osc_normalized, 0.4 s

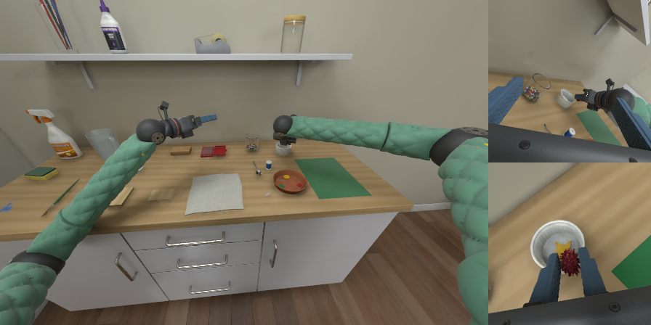R 924 -308 1003, 61 -36 -70, -50 -87 1, 23. L 808 92 1176, 66 -75 -7, -65 -62 44, 110. Camera 152 -8 1407, 82 -7 -56, -9 -100 0

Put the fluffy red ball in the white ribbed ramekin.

[0.266, -0.019, -0.025, -0.001, -0.019, 0.101, 0.63, 0.002, 0.004, -0.001, 0.000, 0.000, 0.000, -1.00]
